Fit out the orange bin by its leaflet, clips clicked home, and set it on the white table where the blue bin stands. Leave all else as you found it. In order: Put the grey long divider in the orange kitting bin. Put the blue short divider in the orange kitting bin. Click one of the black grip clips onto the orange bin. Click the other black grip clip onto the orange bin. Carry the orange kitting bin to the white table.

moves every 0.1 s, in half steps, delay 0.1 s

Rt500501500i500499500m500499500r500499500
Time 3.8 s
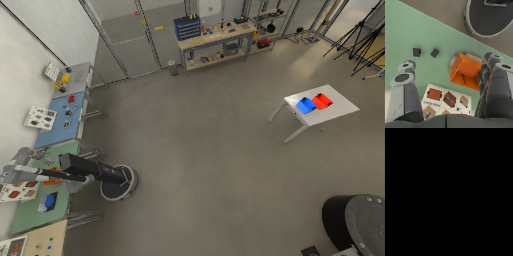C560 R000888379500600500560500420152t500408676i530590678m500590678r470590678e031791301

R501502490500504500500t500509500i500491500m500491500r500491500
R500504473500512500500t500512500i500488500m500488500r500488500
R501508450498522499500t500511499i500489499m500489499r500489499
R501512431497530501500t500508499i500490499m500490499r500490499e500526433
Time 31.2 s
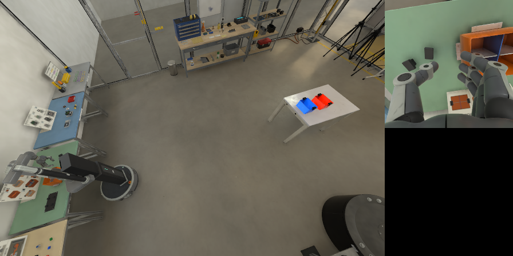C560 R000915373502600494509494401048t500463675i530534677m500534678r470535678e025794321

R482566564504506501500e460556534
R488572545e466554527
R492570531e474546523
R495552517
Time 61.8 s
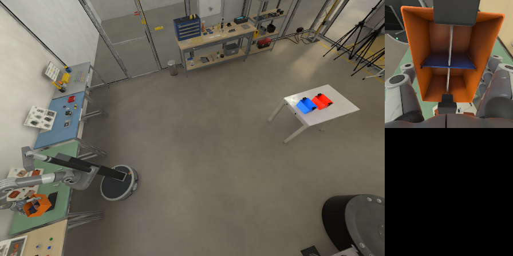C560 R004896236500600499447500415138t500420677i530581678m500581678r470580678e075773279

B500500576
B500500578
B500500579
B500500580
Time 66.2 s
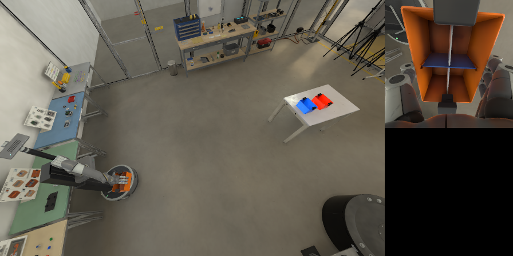C560 R249896303500600500599500512138t500420677i530581678m500580678r470580678e171773331

B500500505
hold
B502500500
B506500500
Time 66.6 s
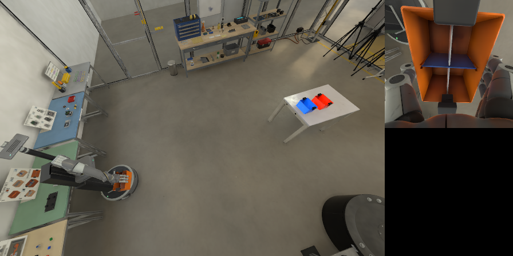C560 R249896305500600500599500513138t500420677i530581678m500580678r470580678e171773331

B510500500
B513500500
B516500499
B519500499
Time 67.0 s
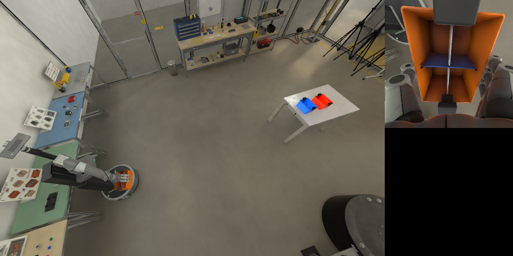C560 R254896307500600501599500513138t500420677i530581678m500580678r470580678e176773334

B523500500
B526500500
B529500500
B533500500
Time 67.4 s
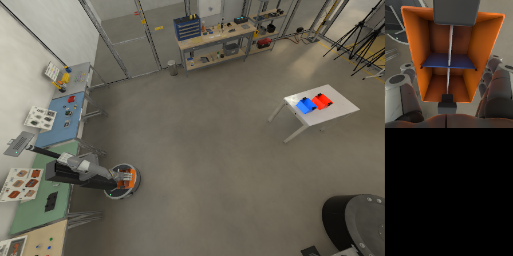C560 R263896312500600501599500513138t500420677i530581678m500580678r470580678e186773339

B536500501
B539500501
B542500500
B544500500
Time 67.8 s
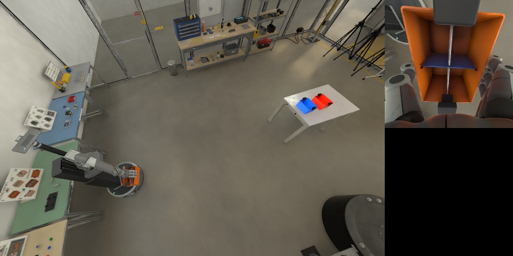C560 R278896320500600501599500513138t500420677i530581678m500580678r470580678e201773347

B547500500
B550500500
B553500501
B555500501
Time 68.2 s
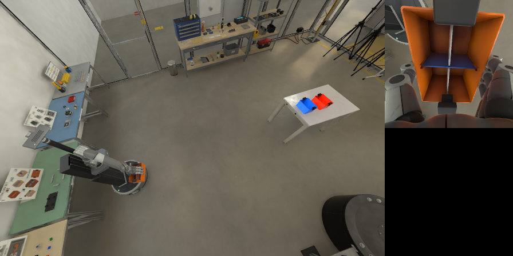C560 R294896329500600501599500513138t500420677i530581678m500580678r470580678e216773355

Rt500529504i500481504m500476504r500482503 B557500500
B559500500
B562500501
B563500501
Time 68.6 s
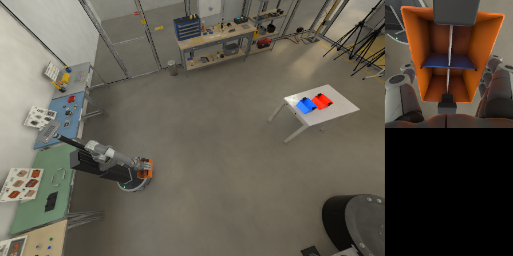C560 R317896341500600501599500513138t500419677i530580678m500580678r470580678e238773367

B565500500
B567500500
B569500500
B569500501
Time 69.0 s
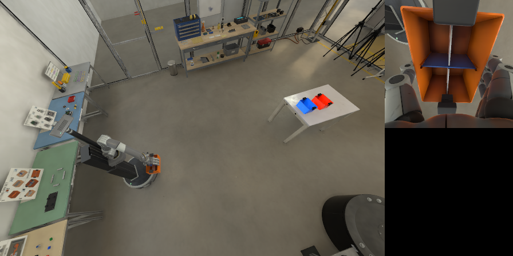C560 R343896355500600501599499513138t500419676i530580678m500580678r470580678e264773381

B570500501
B571500500
B573500500
B574500501
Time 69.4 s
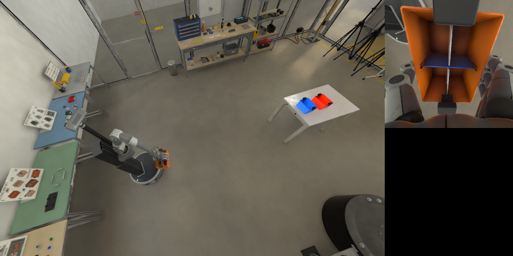C560 R371896370500600501599500514138t500419676i530580678m500580678r470580678e292773396

B573500501
B574500500
B574500500
B574500501
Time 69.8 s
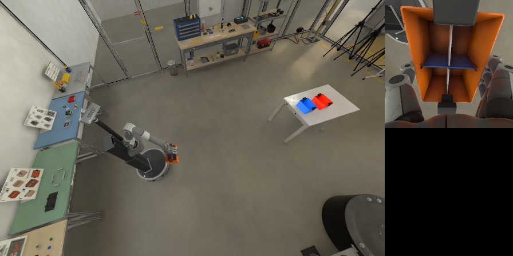C560 R404896387500600501599500514138t500419676i530580678m500580678r470580678e328773415

B574500501
B574500500
B574500500
B572500501
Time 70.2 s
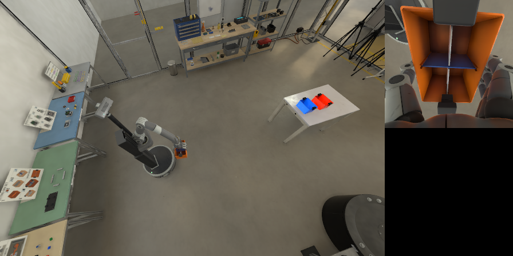C560 R429896401500600501599500514138t500419676i530580678m500580678r470580678e351773427

B571500501
B571500500
B570500500
B569500501
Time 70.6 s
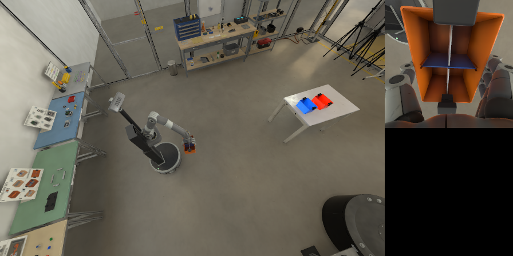C560 R461896419500600500599500514138t500419676i530580678m500580678r470580678e386773446

B567500501
B566500500
B563500500
B561500501
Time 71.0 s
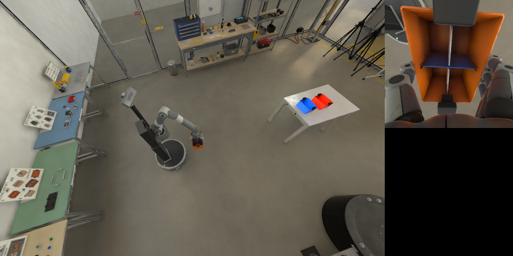C560 R485896432500600500599500514138t500419676i530580678m500580678r470580678e406773457

B560500501
B558500500
B556500500
B553500500
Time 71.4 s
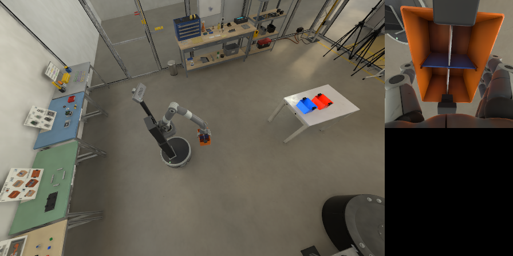C560 R511896446500600500599500514138t500419676i530580678m500580678r470580678e435773473

B550500500
B548500501
B546500501
B542500500
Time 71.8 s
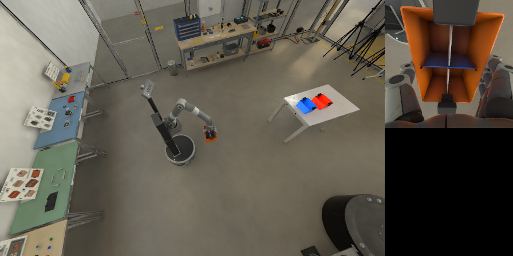C560 R531896457500600501599500514138t500419676i530580678m500580678r470580678e454773483

B539500500
B536500500
B533500500
B530500500
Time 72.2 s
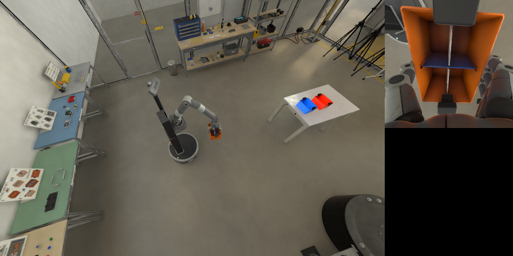C560 R544896464500600500599500514138t500419676i530580678m500580678r470580678e465773490

B527500500
B524500500
B520500500
B517500500
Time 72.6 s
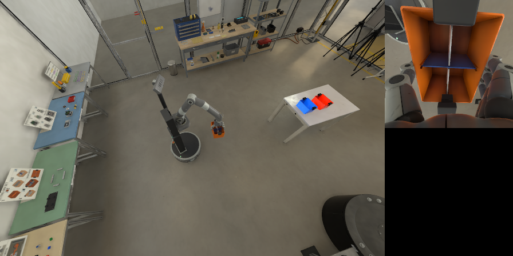C560 R556896471500600500599500514138t500419676i530580678m500580678r470580678e478773497

B514500500
B510500500
Ri500483503r500483503 B506500500
hold
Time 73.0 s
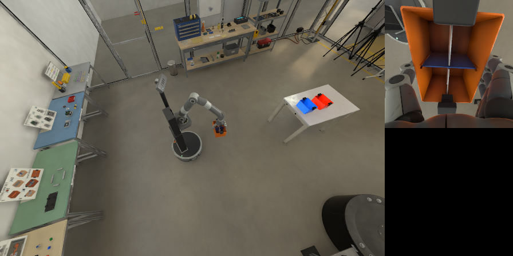C560 R561896473500600500599500514138t500419676i530580678m500580678r470580678e482773499

B502500500
B504500501
B507500501
B510500501
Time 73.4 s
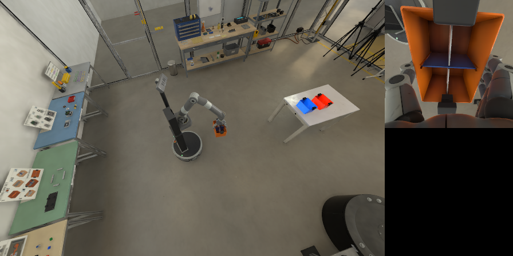C560 R562896474500600501599500515138t500419676i530580678m500580678r470580678e483773499

B514500501
B517500502
B520500502
B523500502
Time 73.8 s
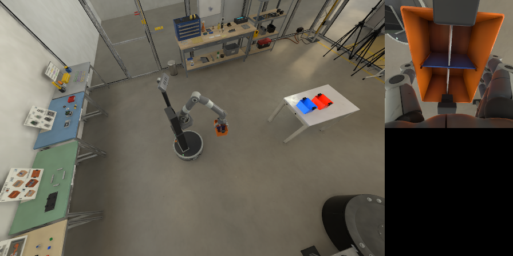C560 R567896477500600501599500515138t500419676i530580678m500580678r470580678e488773502

B526500503
B530500503
B533500504
B536500504
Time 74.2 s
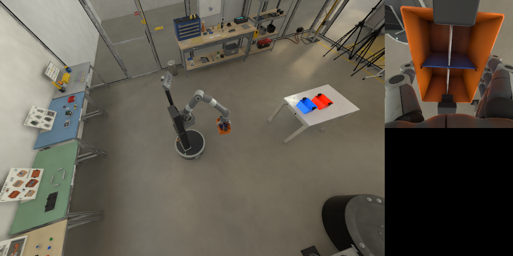C560 R578896484500600501599500516138t500419676i530580678m500580678r470580678e498773508

B538500504
B541501504
B544501505
B547500503
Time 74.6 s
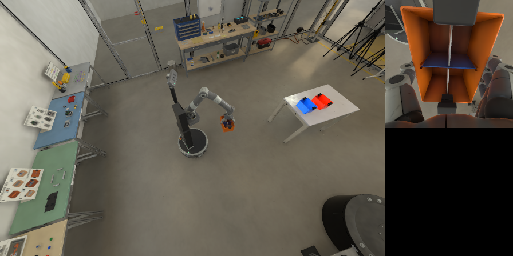C560 R595896496500600501598500517138t500419676i530580678m500580678r470580678e518773521

B549500502
B552500505
B554501506
B556501506
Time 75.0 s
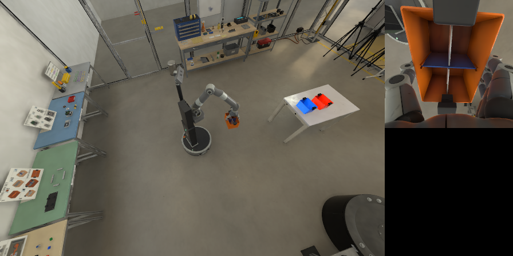C560 R612896507500600501598500518138t500419676i530580678m500580678r470580678e532773530

B558500504
B561500504
B563500506
B564501506
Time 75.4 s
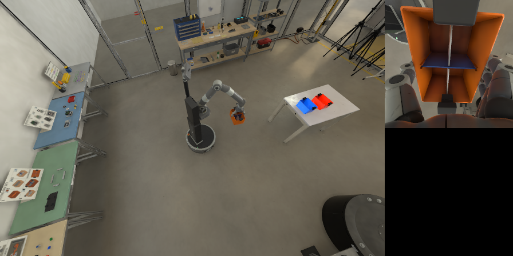C560 R638896526500600501598500520138t500419676i530580678m500580678r470580678e560773548

B565501507
B567500505
B568500505
B569501508
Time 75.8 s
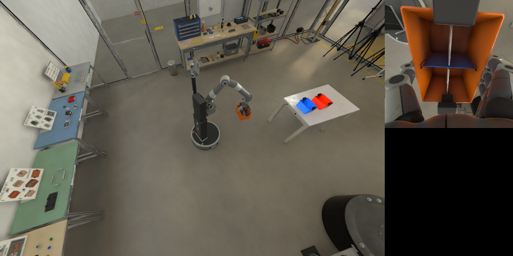C560 R660896542500600501598500522138t500419676i530580678m500580678r470580678e579773561

B571501508
B572500505
B573500505
B573501508
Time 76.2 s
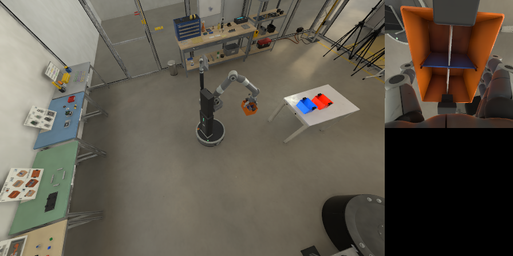C560 R686896562500600500597500524138t500419676i530580678m500580678r470580678e605773580

B573501508
B574501506
B575500506
B574500506
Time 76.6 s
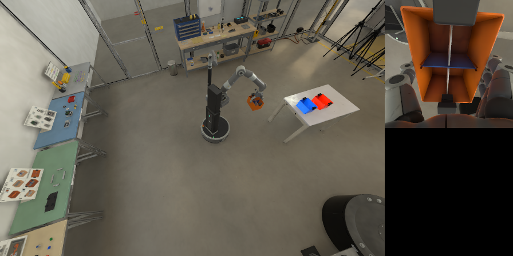C560 R714896585500600501596500526138t500419676i530580678m500580678r470580678e632773600

B575501508
B575501508
B573500506
B573500506
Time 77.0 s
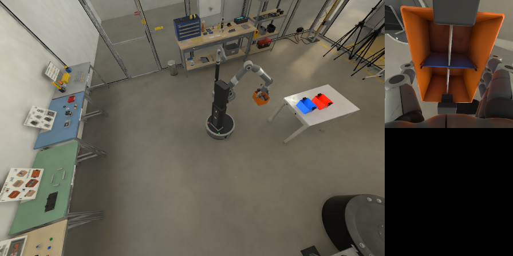C560 R744896610500600500596500529138t500419676i530580678m500580678r470580678e666773626

B572501508
B572501508
B571500505
B570500505
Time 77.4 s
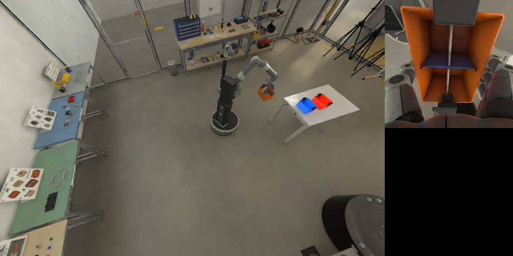C560 R770896633500600501595500531138t500419676i530580678m500580678r470580678e691773647

B568501507
B567501507
B566500505
B564500505
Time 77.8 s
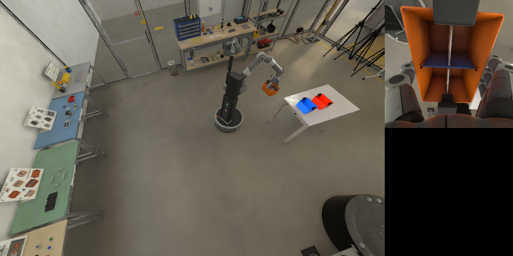C560 R794896655500600500595500533138t500419676i530580678m500580678r470580678e715773668

B562501507
B560501507
B558500504
B557500504
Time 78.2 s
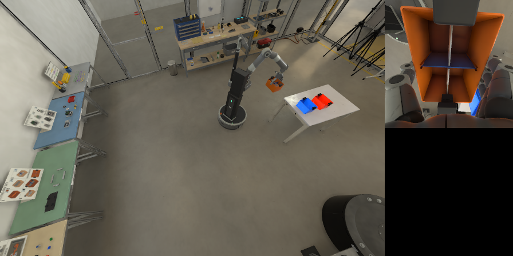C560 R815896676500600500594500534138t500419676i530580678m500580678r470580678e735773686

B554500506
B552500505
B549500505
B547500505
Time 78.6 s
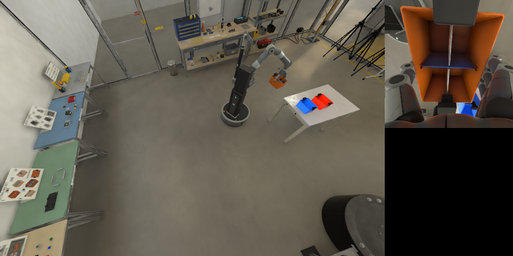C560 R831896691500600500594500535138t500419676i530580678m500580678r470580678e749773699

B543500504
B541500504
B539500504
B536500504
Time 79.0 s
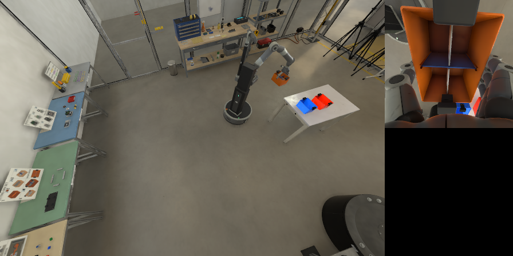C560 R848896708500600501593500537138t500419676i530580678m500580678r470580678e767773716

B532500504
B529500503
B527500503
B524500503
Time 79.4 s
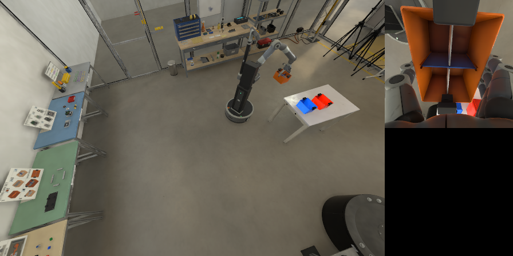C560 R857896717500600501593500538138t500419676i530580678m500580678r470580678e774773723

B520500502
B517500501
B514500501
B511500501
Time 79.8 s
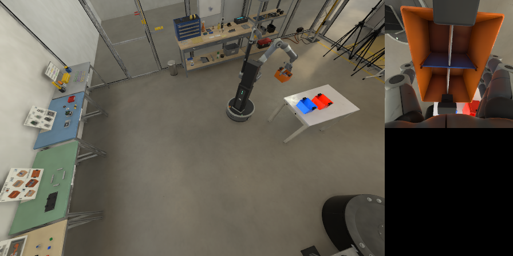C560 R864896725500600501592500538138t500419676i530580678m500580678r470580678e782773731

B507500501
hold
hold
hold
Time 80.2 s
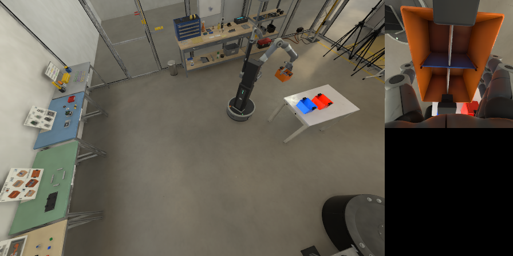C560 R866896727500600501592500538138t500419676i530580678m500580678r470580678e783773732

hold
hold
B502500499
B506500497
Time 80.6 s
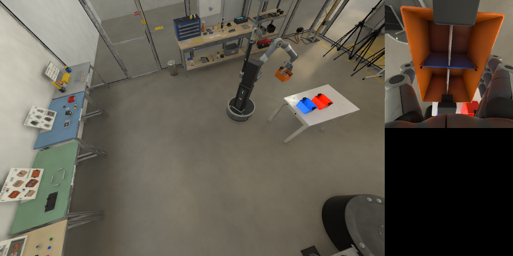C560 R866896727500600501592500538138t500419676i530580678m500580678r470580678e784773732

B511500494
B516500492
B520500490
B524500488
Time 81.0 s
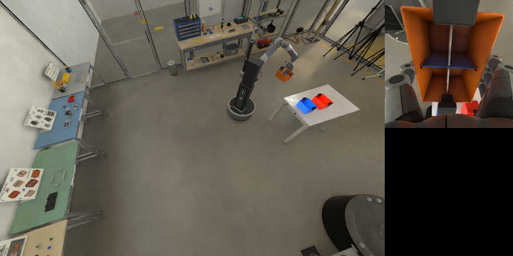C560 R870896728500600501593500537138t500419676i530580678m500580678r470580678e787773734

B529500485
B533499483
B537499481
B541499481
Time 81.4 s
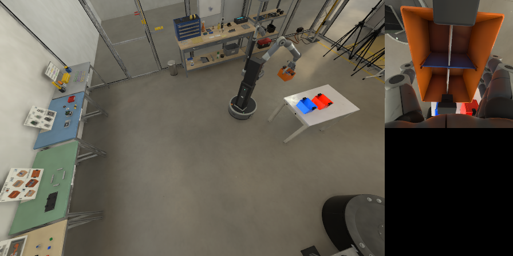C560 R880896730500600501594500533138t500419676i530580678m500580678r470580678e797773740

R500498500 B545499479
B549499477
B551499475
B555499473
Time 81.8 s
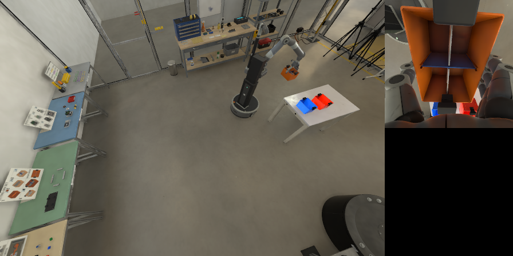C560 R898896733500600501597500526138t500419676i530580678m500580678r470580678e819773750

B558498471
B560498470
B563498470
B566498469
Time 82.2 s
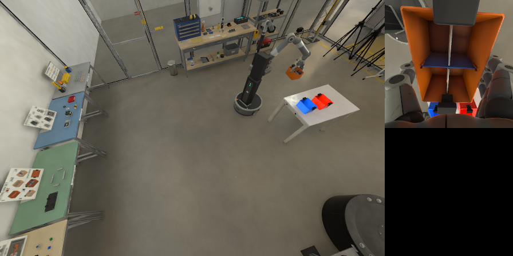C560 R919896734500600501599500517138t500419676i530580678m500580678r470580678e843773759

B568498468
B569498467
B570498466
R499496497 B571498465
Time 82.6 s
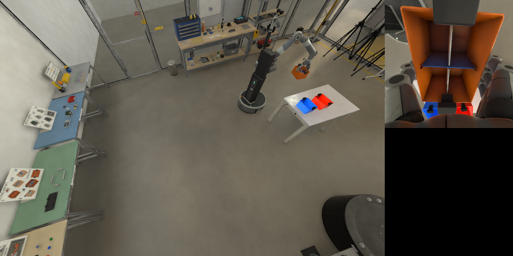C560 R940896734500600500600500508138t500419676i530580678m500580678r470580678e863773765

B572497465
B573497464
B573498466
B573498466
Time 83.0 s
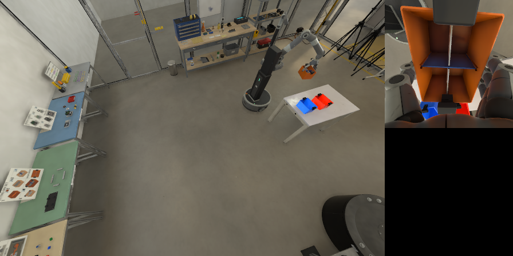C560 R966896730500600500600500496138t500419676i530580678m500580678r470580678e893773769

B573497464
B572497464
B571498467
B569498468
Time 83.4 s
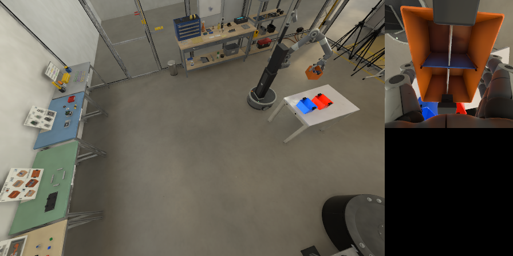C560 R992896724500600500599500485138t500419676i530580678m500580678r470580678e923773771

B568498466
B566498468
B565498469
B562498470
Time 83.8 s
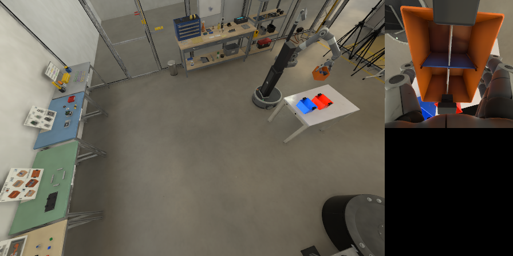C560 R999896716500600500597500475138t500419676i530580678m500580678r470580678e952773770

B559498471
B556498473
B553498475
B550498477
